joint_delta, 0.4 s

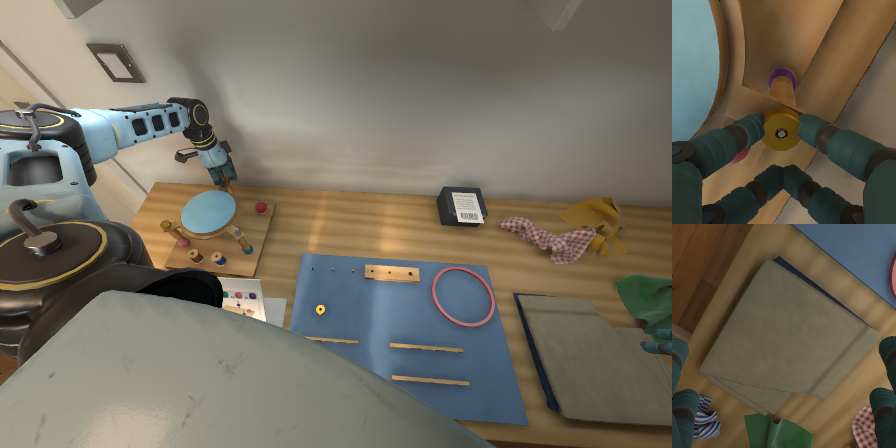R joints 86 94 -89 113 89 -87 -41, 378 -440 282, 0 0 -100, 50 87 0, 112, tips 19 -66 131, 19 66 131, -19 66 131, -19 -66 131. L joints 70 77 -97 65 101 -62 -148, 428 580 140, 5 -4 -100, 68 74 1, 14, tips 19 13 130, 19 -17 131, -19 -5 129, -19 4 130. Torso joints 812. Base. Head 29 57. Camera 113 33 718, 47 26 -84, 48 -88 0

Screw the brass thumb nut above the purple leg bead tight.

R500499500500500499501500i500500500m500500500r500500500 L490498510493511494387486t500494498i500510497m500507497r500493497 E500499
